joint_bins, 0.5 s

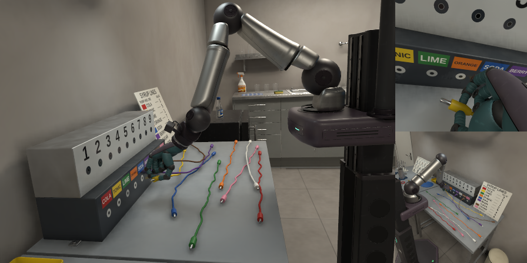R joints 10 54 27 108 47 -33 -19, 596 102 73, 17 29 -94, 88 -48 1, 3, tips 17 34 106, 19 58 108, 6 45 62, -10 43 56, -22 42 51. Torso joints 806. Base. Camera 397 965 416, 7 -97 -21, -100 -5 -7

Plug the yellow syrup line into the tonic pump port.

93 139 135 108 201 74 146 0 128 128 128 128 128 128 128 128 128 128 128 128 128 128 128 128 128 128 128
